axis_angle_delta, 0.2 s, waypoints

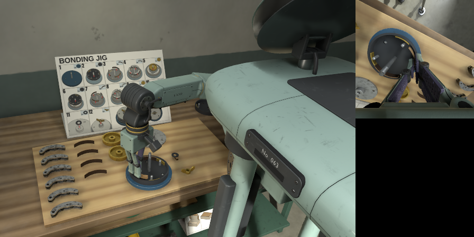R 459 231 69, 0 0 -100, -46 89 0, 2. Base. Camera -271 462 726, 77 -37 -52, -39 -92 8

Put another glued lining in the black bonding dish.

position: -0.1 0.0 -0.5; rotation: 0.01 -1.00 -0.02 0.5; gripper: 0.0
base: 0.0 0.0 0.0
